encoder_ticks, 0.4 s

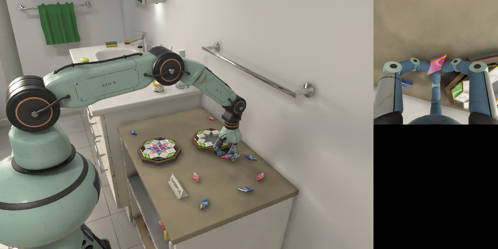R joints -3 74 53 0 49 -85, 650 39 3, 0 0 -100, 4 100 0, 17, tips 0 -22 132, 17 11 132, -6 4 132. Torso joints 319. Base. Camera 73 -761 732, 37 78 -51, 90 -43 -1
2011,2894,2648,2046,2605,1086,17,0,-22,132,17,11,132,-6,4,132,319,0,0,2048

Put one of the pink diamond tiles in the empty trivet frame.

2011,2894,2647,2046,2605,1086,24,0,-26,132,22,13,133,-9,6,133,319,0,0,2048
